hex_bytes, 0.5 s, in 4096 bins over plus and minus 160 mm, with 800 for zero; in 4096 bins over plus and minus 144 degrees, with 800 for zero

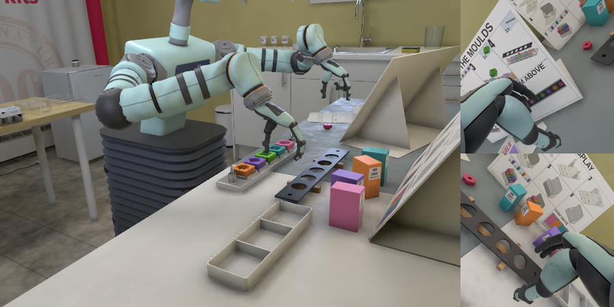R 103 289 814, -1 100 1, 83 1 -56, 65, tips 12 1 105, 18 78 106, 3 78 105. L 321 252 1203, -1 100 1, -83 -1 55, 44, tips 12 -1 104, 12 -78 105, 5 -36 62. Base. Camera 384, -2 33 94, 100 5 0

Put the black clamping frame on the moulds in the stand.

62B9B18857FE7FF7FD331800800800800800800800800800E11570956800800800761800800800800800800800800800800800800
